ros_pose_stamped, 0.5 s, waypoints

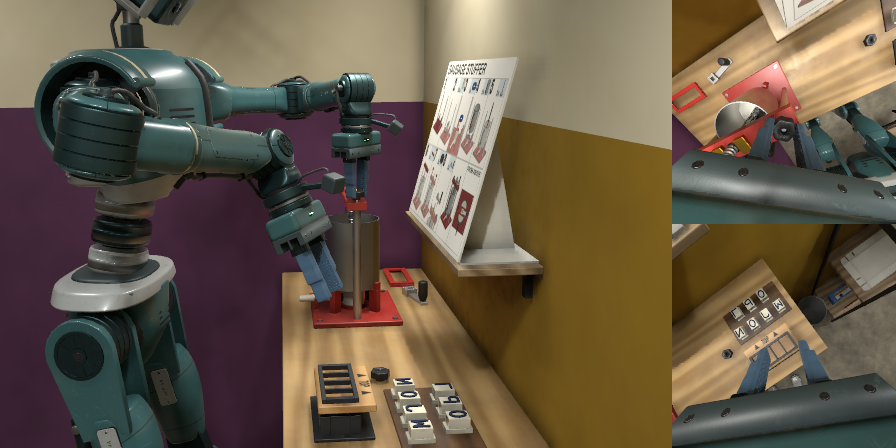R 392 -266 1026, 41 -10 -91, -23 -97 0, 40. L 400 227 1087, -1 1 -100, -52 -85 0, 28. Base. Camera 504 -1284 1326, -10 98 -20, 100 9 -1
right_pose: {position: {x: 0.3920, y: -0.2661, z: 1.0255}, orientation: {x: 0.970, y: -0.114, z: 0.216, w: 0.024}}
right_gripper: {position: 0.0404}
left_pose: {position: {x: 0.4002, y: 0.2271, z: 1.0869}, orientation: {x: -0.962, y: 0.271, z: 0.004, w: 0.002}}
left_gripper: {position: 0.0278}
base: {forward: 0.0000, left: 0.0000, turn_left: 0.000}

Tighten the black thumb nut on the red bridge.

left_pose: {position: {x: 0.4001, y: 0.2273, z: 1.0871}, orientation: {x: -0.965, y: 0.263, z: 0.004, w: 0.002}}
left_gripper: {position: 0.0428}
